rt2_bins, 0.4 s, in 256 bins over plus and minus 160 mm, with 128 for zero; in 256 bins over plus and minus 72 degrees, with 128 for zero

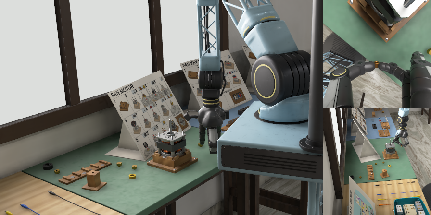R 384 -314 852, 0 0 -100, 42 -91 0, 7, tips 0 -17 158, 30 103 173, 0 13 160, -30 95 176. Base. Camera -184 1257 1524, 42 -86 -29, -90 -42 -6

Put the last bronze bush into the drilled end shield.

0 129 128 134 129 127 128 255 128 128 128 128 128 128 128 128 128 128 128 128 128 128 128
